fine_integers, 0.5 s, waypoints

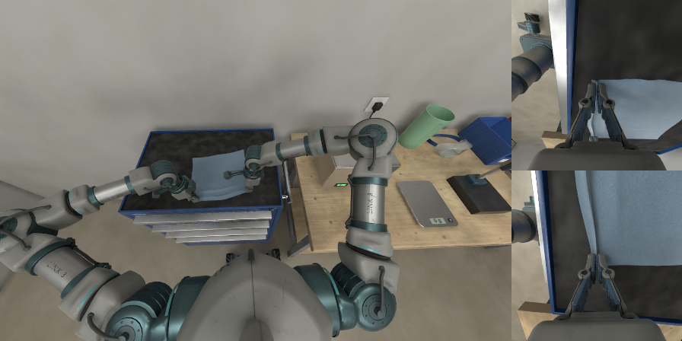R 410 -3 -23, -2 15 -99, 99 11 0, 2. L 385 223 -23, 3 -16 -99, 99 12 1, 2. Base. Camera 78 -4 649, 53 -5 -85, -9 -100 0
41030,-278,-2287,-20132,-22553,-1513,200,38472,22323,-2285,19985,22564,-1507,203,0,0,0

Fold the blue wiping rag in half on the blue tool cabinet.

41271,-255,-1239,-20119,-22532,-1476,49,38753,22358,-1255,20002,22583,-1550,88,6,1,0
